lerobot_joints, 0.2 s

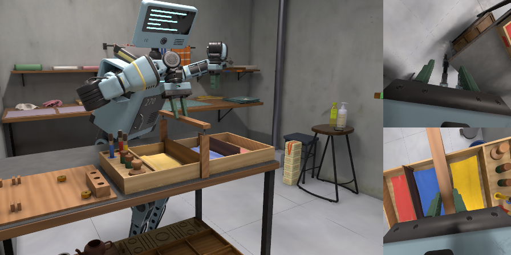R joints 97 72 -48 121 -108 107 76, 467 -417 192, 30 -22 -93, -59 -81 0, 27. L joints 136 42 -79 117 -68 103 -101, 402 165 257, 0 0 -100, -2 -100 0, 60. Torso joints 388. Base. Camera 927 -1371 377, -39 90 -21, 92 40 -1
{"right_j1.pos": 96.5, "right_j2.pos": 72.0, "right_j3.pos": -48.4, "right_j4.pos": 121.0, "right_j5.pos": -107.8, "right_j6.pos": 107.4, "right_j7.pos": 76.0, "right_grip.pos": 25, "left_j1.pos": 135.7, "left_j2.pos": 41.8, "left_j3.pos": -79.5, "left_j4.pos": 117.5, "left_j5.pos": -67.6, "left_j6.pos": 103.0, "left_j7.pos": -101.5, "left_grip.pos": 55, "t1.pos": 388.3, "forward.pos": 0.0, "left.pos": 0.0, "turn_left.pos": 0.0}

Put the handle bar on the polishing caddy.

{"right_j1.pos": 96.2, "right_j2.pos": 72.1, "right_j3.pos": -48.5, "right_j4.pos": 121.2, "right_j5.pos": -108.0, "right_j6.pos": 107.1, "right_j7.pos": 76.1, "right_grip.pos": 0, "left_j1.pos": 135.7, "left_j2.pos": 41.8, "left_j3.pos": -79.5, "left_j4.pos": 117.5, "left_j5.pos": -67.6, "left_j6.pos": 103.0, "left_j7.pos": -101.5, "left_grip.pos": 55, "t1.pos": 388.3, "forward.pos": 0.0, "left.pos": 0.1, "turn_left.pos": 0.0}
